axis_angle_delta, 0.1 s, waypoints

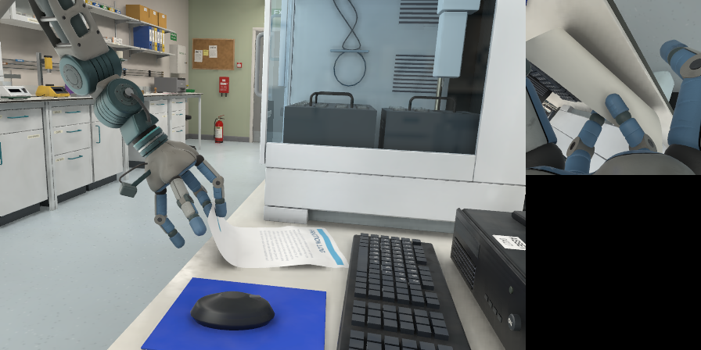R 599 -129 822, 55 -33 -77, 52 85 0, 106, tips 0 -125 136, 83 0 157, 0 0 150, -15 0 159. Camera 235 -830 1065, 55 81 -20, 83 -56 4

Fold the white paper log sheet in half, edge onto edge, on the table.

position: 4.1 -2.3 2.8; rotation: 0.53 0.85 0.01 21.3; gripper: 10.6; thumb: 0.0 0.0 0.0; index: 0.0 0.0 0.0; middle: 0.0 0.0 0.0; ring: 1.0 0.0 -0.4
